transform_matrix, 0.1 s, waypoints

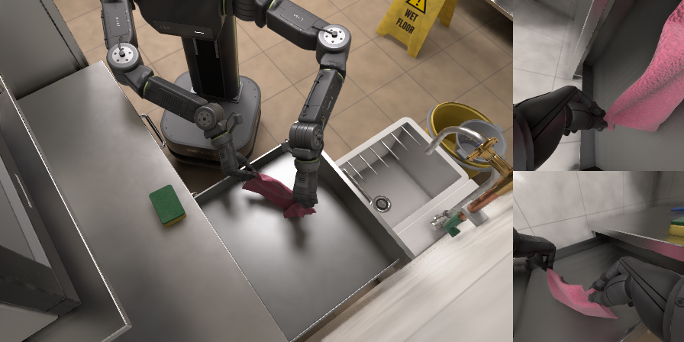R 572 315 117, 3 76 -65, 100 -4 0, 0, tips 13 32 106, 19 41 105, 7 41 107, -8 36 47, -18 35 43. L 629 485 112, 14 43 -89, -97 25 -3, 0, tips 13 -37 105, 22 -42 106, 4 -35 104, -8 -35 49, -18 -34 44. Camera 1042 416 1141, -42 -8 -90, -18 98 0
right matrix: 0.030 0.999 0.031 0.572 0.649 -0.043 0.759 0.315 0.760 -0.002 -0.650 0.117; gripper: 0.000; thumb: 0.013 0.032 0.106; index: 0.019 0.041 0.105; middle: 0.007 0.041 0.107; ring: -0.008 0.036 0.047; little: -0.018 0.035 0.043
left matrix: -0.211 -0.967 0.143 0.629 -0.869 0.253 0.425 0.485 -0.447 -0.035 -0.894 0.112; gripper: 0.000; thumb: 0.013 -0.037 0.105; index: 0.022 -0.042 0.106; middle: 0.004 -0.035 0.104; ring: -0.008 -0.035 0.049; little: -0.018 -0.034 0.044

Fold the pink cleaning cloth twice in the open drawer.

right matrix: 0.024 1.000 0.020 0.601 0.668 -0.031 0.744 0.300 0.744 -0.004 -0.668 0.130; thumb: 0.014 0.052 0.098; index: 0.017 0.033 0.101; middle: 0.004 0.031 0.101; ring: -0.008 0.034 0.048; little: -0.018 0.034 0.043
left matrix: -0.182 -0.969 0.166 0.669 -0.812 0.243 0.531 0.466 -0.555 -0.038 -0.831 0.139; thumb: 0.013 -0.047 0.102; index: 0.019 -0.035 0.102; middle: 0.004 -0.034 0.104; little: -0.018 -0.035 0.043
